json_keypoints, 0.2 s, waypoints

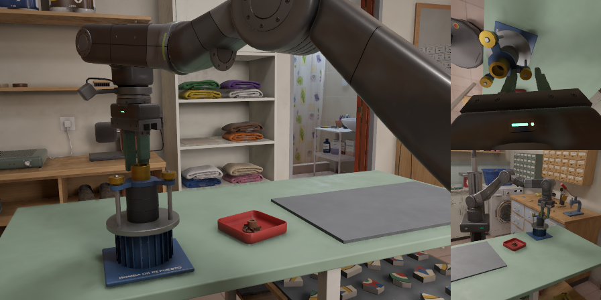R 552 530 175, 0 0 -100, 74 68 0, 38. Camera -165 350 318, 99 1 -16, 1 -100 -1
{"arm": {"points": [552.5, 529.4, 294.8, 531.1, 510.2, 174.8, 573.4, 549.2, 174.8]}}

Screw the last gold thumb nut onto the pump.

{"arm": {"points": [552.0, 529.3, 295.5, 536.1, 505.5, 175.5, 568.2, 553.3, 175.6]}}
